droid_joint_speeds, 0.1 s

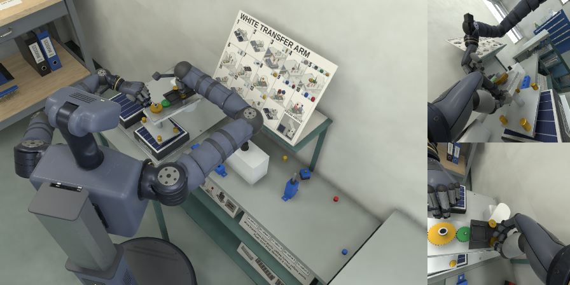R joints 95 38 -88 100 69 -68 46, 597 -100 997, 0 0 -100, 94 34 0, 7, tips 13 39 122, 24 61 125, 6 59 124, -10 40 65, -21 39 59. L joints 57 32 -54 72 129 -71 -77, 552 50 924, -9 -60 -80, 12 79 -60, 0, tips 12 -39 124, 22 -44 123, 6 -50 125, -10 -41 61, -22 -40 55. Torso joints 638. Base. Camera -496 -497 2101, 61 15 -78, 22 -98 -2

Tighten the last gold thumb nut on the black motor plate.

[0.06, -0.53, -0.06, -0.14, -0.43, -1.31, 2.12, 0.77, 0.000, 0.000, 0.000, 0.000, 0.000, 0.000, 0.000, 0.000, 0.000, 0.000, 0.003, 0.013, 0.000, 0.000, 0.000, 0.00, 0.00, 0.00, 0.00, 0.00, 0.00, 0.00, 1.00, 0.000, 0.000, 0.000, 0.000, 0.000, 0.000, 0.000, 0.000, 0.000, 0.000, 0.000, 0.000, 0.000, 0.000, 0.000, 0.000, 0.000, 0.000, 0.00]
